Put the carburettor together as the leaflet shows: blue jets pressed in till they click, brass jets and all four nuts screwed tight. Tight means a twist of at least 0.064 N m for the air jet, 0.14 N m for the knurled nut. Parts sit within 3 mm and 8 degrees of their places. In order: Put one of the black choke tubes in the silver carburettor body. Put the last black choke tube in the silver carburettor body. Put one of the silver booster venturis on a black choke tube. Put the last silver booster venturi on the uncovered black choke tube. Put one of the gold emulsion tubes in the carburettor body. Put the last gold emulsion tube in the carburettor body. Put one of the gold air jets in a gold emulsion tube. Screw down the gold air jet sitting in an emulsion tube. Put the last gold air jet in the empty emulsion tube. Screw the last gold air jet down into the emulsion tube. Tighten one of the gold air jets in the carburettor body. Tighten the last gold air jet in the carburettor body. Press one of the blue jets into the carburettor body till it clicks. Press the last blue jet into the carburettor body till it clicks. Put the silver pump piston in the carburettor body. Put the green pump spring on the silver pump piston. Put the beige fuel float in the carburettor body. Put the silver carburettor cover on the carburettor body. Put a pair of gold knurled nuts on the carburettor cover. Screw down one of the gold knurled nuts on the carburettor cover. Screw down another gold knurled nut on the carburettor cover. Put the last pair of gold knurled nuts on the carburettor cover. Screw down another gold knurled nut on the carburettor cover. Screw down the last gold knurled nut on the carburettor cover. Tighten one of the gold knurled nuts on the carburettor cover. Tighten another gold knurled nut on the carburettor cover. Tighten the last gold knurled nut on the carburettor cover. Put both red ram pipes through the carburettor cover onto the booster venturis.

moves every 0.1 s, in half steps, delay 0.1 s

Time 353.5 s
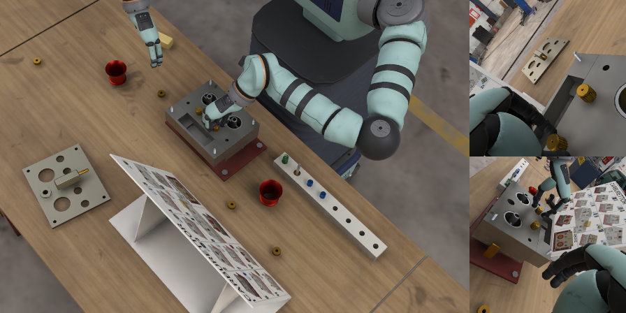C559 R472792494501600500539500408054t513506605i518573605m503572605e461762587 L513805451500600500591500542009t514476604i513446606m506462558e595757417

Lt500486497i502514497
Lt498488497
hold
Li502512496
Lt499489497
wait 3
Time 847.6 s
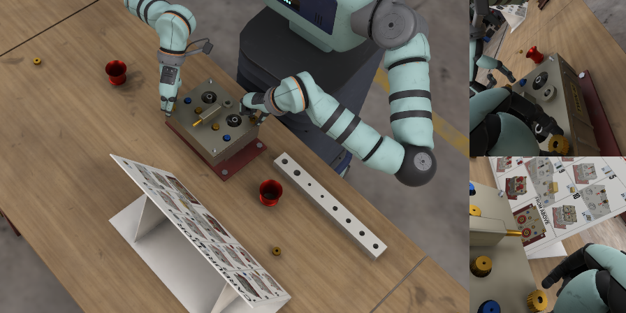C559 R485803463500600500479500402020t512516604i513562605m505536562e458786546 L535803456500600500592500461005t506475605i521453606m505462557e618773411

Lt495499500i504500500
Lt495501499i505498499
Lt498503499i502497499
Lt504506500i497494500
Lt510507500i490493500
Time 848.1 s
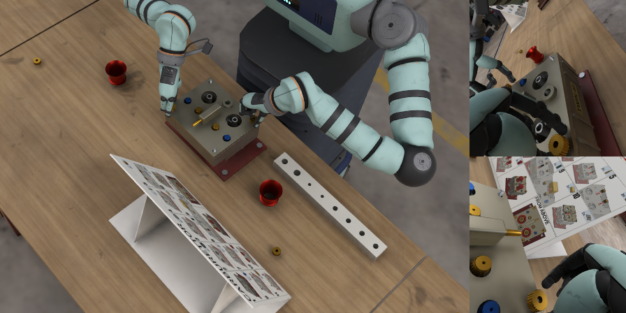C559 R485803463500600500479500402020t512516604i513562605m505536562e458786546 L535803456500600500592500461006t500475604i525451605m505462557e618773411

Lt513505500i488495500
Lt510501500i491499500
Lt505495499i496506499
Lt502489498i500512498
Lt501486497i502514497
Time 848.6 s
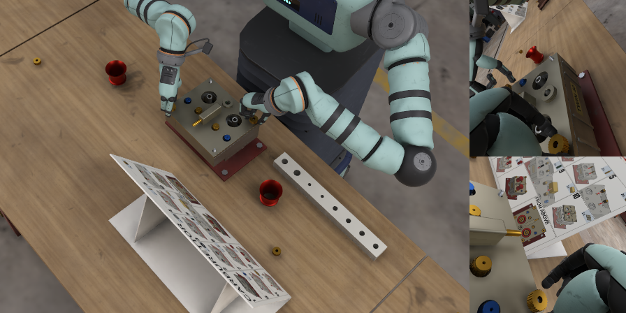C559 R485803463500600500479500402020t512516604i513562605m505536562e458786546 L535803456500600500592500461010t513478604i513449605m506462557e618773411

Lt498488498
Li502511497
Lt498488497
Lt498487497i503512496
Lt498487497
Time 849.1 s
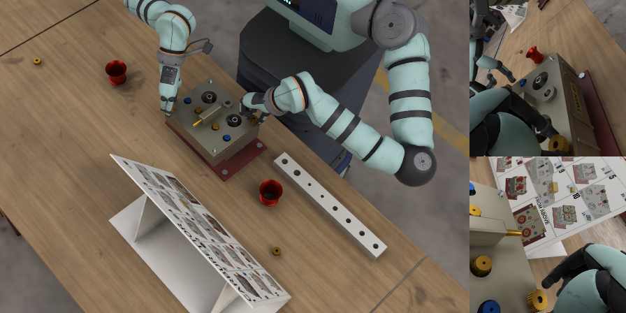C559 R485803463500600500479500402020t512516604i513562605m505536562e458786546 L535803456500600500592500461008t511477605i514451606m505462557e618773411

Lt498486497i504513496
Lt499485498
Li501513496
Lt502486498i498513496
Lt496498500i502501500
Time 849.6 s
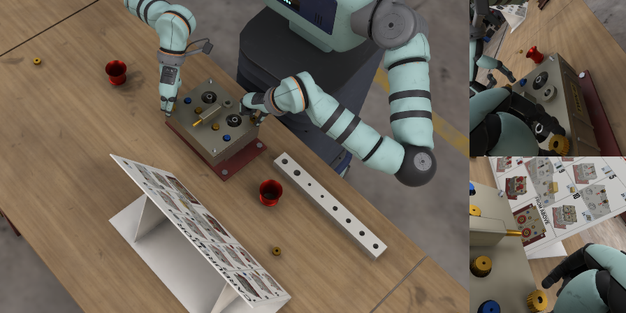C559 R485803463500600500479500402020t512516604i513562605m505536562e458786546 L535803456500600500592500461002t504473605i523454606m505462557e618773411

Lt495501500i504498500
Lt496502499i503497499
Lt501505499i499495499
Lt508507500i493493500
Lt512507500i488493500
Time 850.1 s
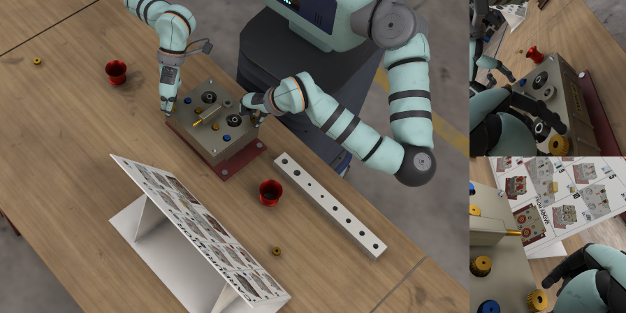C559 R485803463500600500479500402020t512516604i513562605m505536562e458786546 L535803456500600500592500461008t503477604i523450605m505462557e618773411

Lt512503500i490497500
Lt507498499i494503499
Lt504491498i499510498
Lt501487498i501514498
Lt498488498i502512498
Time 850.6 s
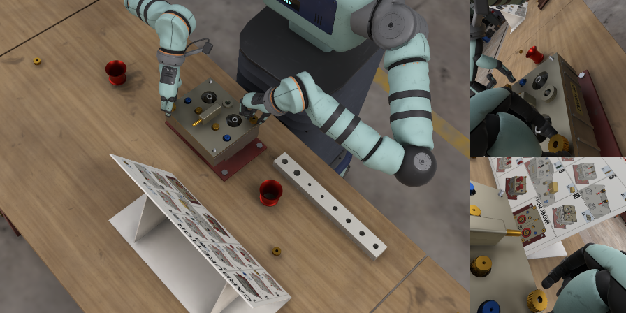C559 R485803463500600500479500402020t512516604i513562605m505536562e458786546 L535803456500600500592500461009t514477604i513450605m506462557e618773411

Lt498488498i502511497
Lt498488497i502511496
Lt498487497i502512496
Li503512496
Lt498486497i504512496
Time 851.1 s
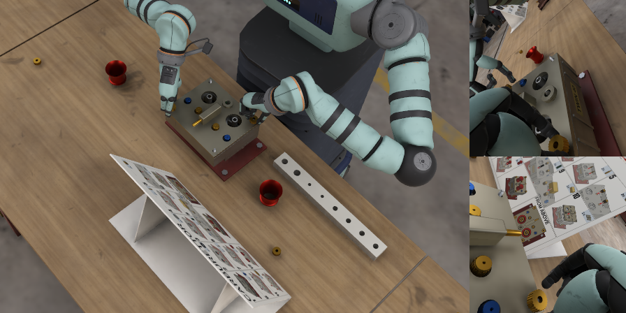C559 R485803463500600500479500402020t512516604i513562605m505536562e458786546 L535803456500600500592500461008t511477605i515451606m505462557e618773411

Lt498485497
Li501513496
Lt501485498i499513496
Lt496497500i502502500
Lt495500500i504499500
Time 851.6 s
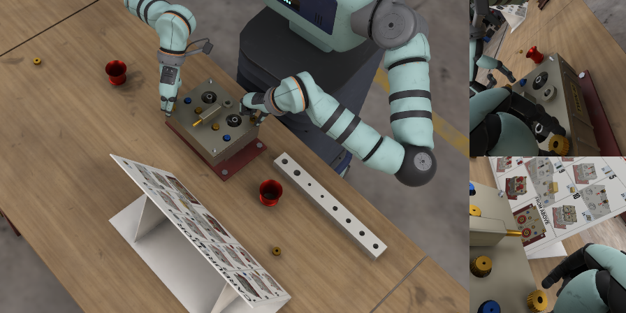C559 R485803463500600500479500402020t512516604i513562605m505536562e458786546 L535802456500600500592500461003t503473605i523454606m505462557e618773411

Lt495501500i504498500
Lt499503500i501496500
Lt505506500i495494500
Lt511507500i489493500
Lt513505500i488495500
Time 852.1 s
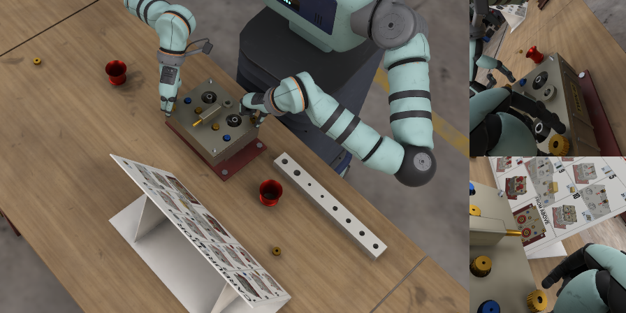C559 R485803463500600500479500402020t512516604i513562605m505536562e458786546 L535803456500600500592500461011t505478605i521448606m505462557e618773411

Lt509501499i492500499
Lt505493498i497507498
Lt502488497i501513497
Lt501487497i502513497
Lt498488498i502512497
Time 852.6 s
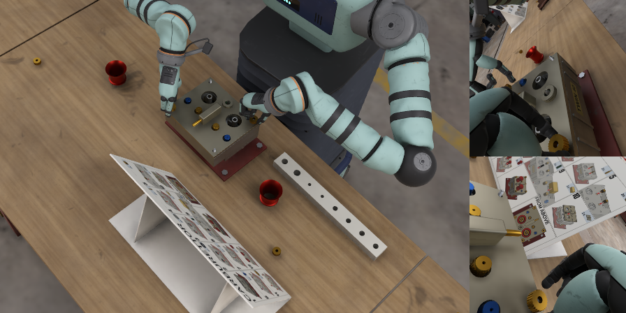C559 R485803463500600500479500402020t512516604i513562605m505536562e458786546 L535803456500600500592500461008t513477604i513450606m506462557e618773411

hold
Lt498488497i503512496
Lt498487497
Lt498486497i504512496
Lt498486497
Lt499485497i502513496
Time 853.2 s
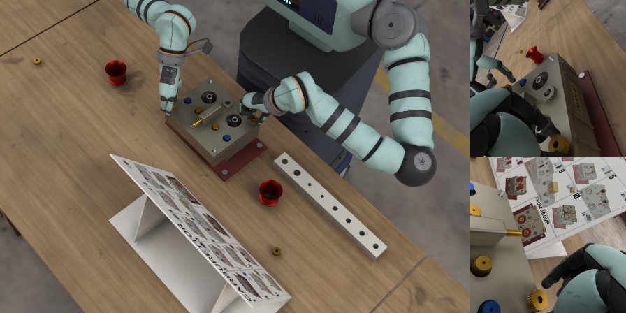C559 R485803463500600500479500402020t512516604i513562605m505536562e458786546 L535803456500600500592500461007t509476605i518451606m505462557e618773411

hold
Lt502486498i498513496
Lt496499500i503500500
Lt495501500i504498500
Lt497503500i503497500
